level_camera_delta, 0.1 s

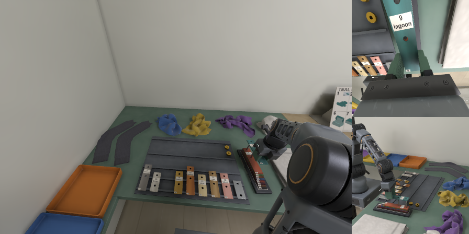R 393 511 381, 0 99 13, 100 1 -1, 35. Base. Camera 628, 0 60 80, 100 0 0

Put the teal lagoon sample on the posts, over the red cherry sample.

R499502500500500500494 B500500500
